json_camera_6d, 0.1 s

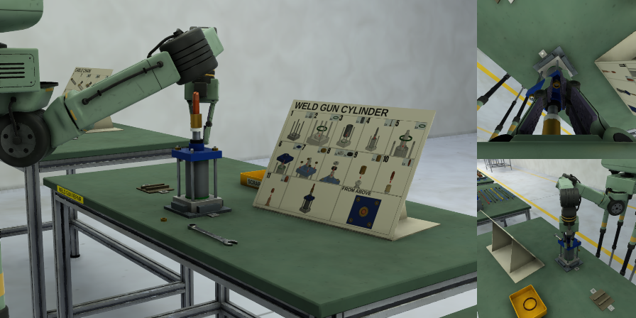R -95 -54 1726, -2 100 2, 100 2 -3, 13. Base. Camera 408, 0 -99 -17
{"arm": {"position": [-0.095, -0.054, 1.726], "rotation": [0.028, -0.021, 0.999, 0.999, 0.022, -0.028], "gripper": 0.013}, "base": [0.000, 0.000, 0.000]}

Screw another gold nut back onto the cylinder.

{"arm": {"position": [-0.092, -0.053, 1.725], "rotation": [0.476, -0.012, 0.880, 0.879, 0.028, -0.475], "gripper": 0.009}, "base": [0.000, 0.000, 0.000]}
